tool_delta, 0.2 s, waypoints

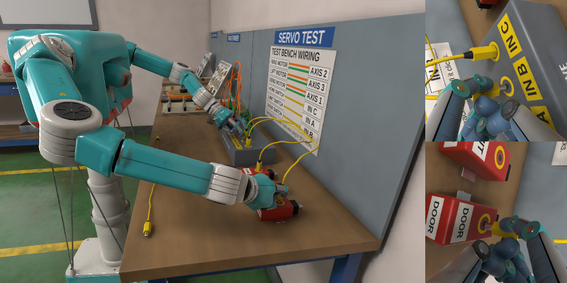R 162 368 513, 68 52 52, 72 -59 -35, 0, tips 0 26 79, 14 0 125, 0 16 125, 16 0 91. L 112 340 870, 69 56 -45, -72 56 -41, 0, tips 0 -26 79, 13 0 124, 0 -17 124, 15 0 92. Base. Camera 1256, 0 39 92, 100 0 0

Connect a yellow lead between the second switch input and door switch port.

R500500501496504500500t500497507i491501496m500488495r505500490 L500501500501502500500t500503506i489500494m500513494r503500492 B500500500
